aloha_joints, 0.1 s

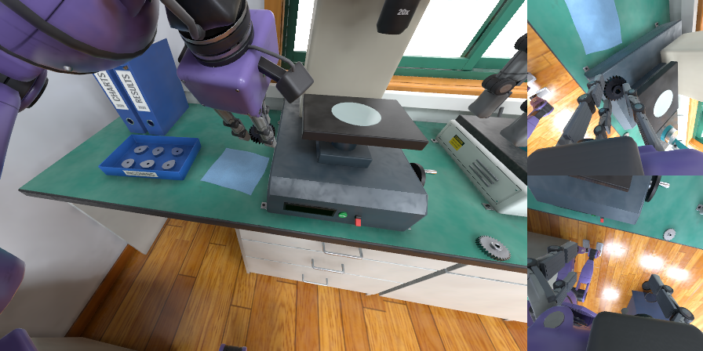R joints 146 103 -75 120 -55 112 -125, 412 -280 375, 0 0 -100, 0 -100 0, 128. L joints 115 69 -43 137 -92 102 -10, 484 67 303, 49 -12 -87, 84 -19 50, 30. Torso joints 359. Camera 202 13 482, 67 11 -74, 16 -99 0
[2.006, 1.205, -0.743, 2.399, -1.603, 1.786, -0.175, 0.23, 2.548, 1.796, -1.307, 2.089, -0.968, 1.946, -2.177, 1.00, 0.359]

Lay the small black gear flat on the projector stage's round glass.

[2.139, 1.074, -0.877, 2.311, -1.653, 1.755, -0.135, 0.15, 2.554, 1.795, -1.304, 2.083, -0.964, 1.951, -2.177, 1.00, 0.357]
